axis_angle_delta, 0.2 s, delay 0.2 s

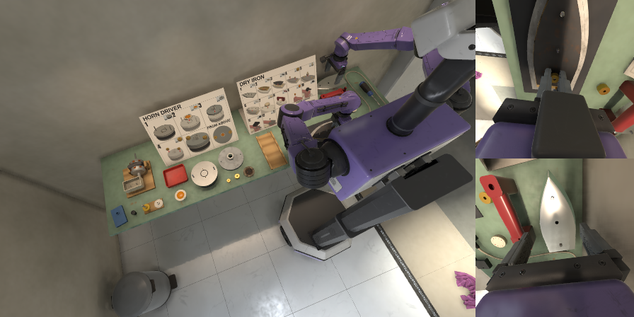R 591 -296 100, 0 0 -100, 100 -7 0, 94. L 329 -160 34, 0 0 -100, 99 -15 0, 16. Base. Camera -103 511 1108, 42 -11 -90, -42 -90 -9

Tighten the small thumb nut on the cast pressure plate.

right position: 0.0 0.0 0.0
left position: 0.0 0.0 0.1; rotation: 0.00 -0.01 -1.00 1.6; gripper: 3.1
base: 0.0 0.0 0.0
